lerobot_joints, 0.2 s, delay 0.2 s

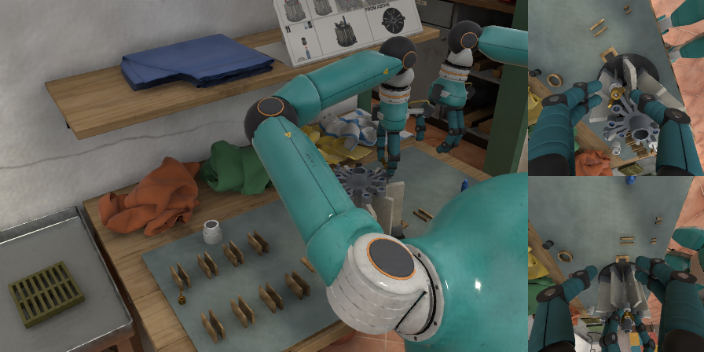R joints 102 94 -52 116 119 -90 -128, 428 -252 192, 0 26 -97, -100 0 0, 53, tips 0 -36 145, 12 35 146, -12 35 146. L joints 133 28 -69 89 -73 98 -121, 408 -98 200, 0 0 -100, -83 56 0, 40, tips 0 29 145, 12 -27 146, -12 -28 146. Torso joints 377. Base. Camera -257 574 753, 74 -41 -53, -51 -86 -6
{"right_j1.pos": 102.5, "right_j2.pos": 94.4, "right_j3.pos": -52.1, "right_j4.pos": 116.5, "right_j5.pos": 118.8, "right_j6.pos": -90.0, "right_j7.pos": -128.0, "right_grip.pos": 42, "right_thumb_x.pos": 0.0, "right_thumb_y.pos": -35.6, "right_thumb_z.pos": 145.3, "right_index_x.pos": 11.5, "right_index_y.pos": 35.1, "right_index_z.pos": 146.5, "right_middle_x.pos": -11.5, "right_middle_y.pos": 34.6, "right_middle_z.pos": 146.4, "left_j1.pos": 132.9, "left_j2.pos": 27.7, "left_j3.pos": -68.8, "left_j4.pos": 89.0, "left_j5.pos": -73.0, "left_j6.pos": 98.5, "left_j7.pos": -121.3, "left_grip.pos": 32, "left_thumb_x.pos": 0.0, "left_thumb_y.pos": 29.2, "left_thumb_z.pos": 145.5, "left_index_x.pos": 11.5, "left_index_y.pos": -27.4, "left_index_z.pos": 146.4, "left_middle_x.pos": -11.5, "left_middle_y.pos": -28.2, "left_middle_z.pos": 146.3, "t1.pos": 377.4, "forward.pos": 0.0, "left.pos": 0.0, "turn_left.pos": 0.0}

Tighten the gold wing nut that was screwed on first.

{"right_j1.pos": 101.8, "right_j2.pos": 94.4, "right_j3.pos": -52.4, "right_j4.pos": 116.6, "right_j5.pos": 118.4, "right_j6.pos": -89.4, "right_j7.pos": -128.2, "right_grip.pos": 43, "right_thumb_x.pos": 0.0, "right_thumb_y.pos": -35.9, "right_thumb_z.pos": 145.3, "right_index_x.pos": 11.5, "right_index_y.pos": 35.6, "right_index_z.pos": 146.4, "right_middle_x.pos": -11.5, "right_middle_y.pos": 35.1, "right_middle_z.pos": 146.3, "left_j1.pos": 135.3, "left_j2.pos": 28.8, "left_j3.pos": -73.2, "left_j4.pos": 89.4, "left_j5.pos": -70.3, "left_j6.pos": 94.5, "left_j7.pos": -72.4, "left_grip.pos": 32, "left_thumb_x.pos": 0.0, "left_thumb_y.pos": 29.6, "left_thumb_z.pos": 144.9, "left_index_x.pos": 11.5, "left_index_y.pos": -27.9, "left_index_z.pos": 145.9, "left_middle_x.pos": -11.5, "left_middle_y.pos": -28.3, "left_middle_z.pos": 146.2, "t1.pos": 381.3, "forward.pos": 0.0, "left.pos": 0.0, "turn_left.pos": 0.0}
